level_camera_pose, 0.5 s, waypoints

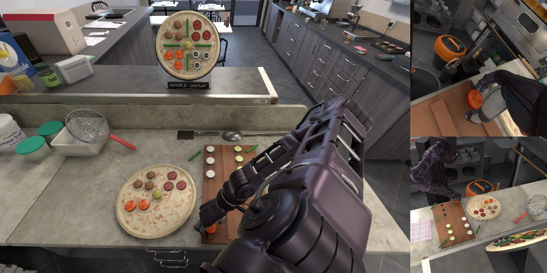R 19 600 199, 0 100 0, -91 0 -41, 50, tips 13 8 104, 20 70 105, 5 71 105, -8 34 55, -18 33 50. Base. Head -48 44. Camera 630, 0 70 71, 100 0 0
R505650300500600500409500459050t500500500i500500500m500500500r500500500l500500500 B500500500 E500500

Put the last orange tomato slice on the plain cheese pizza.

R505650300500600500409500459026t500513500i500487500m500488500
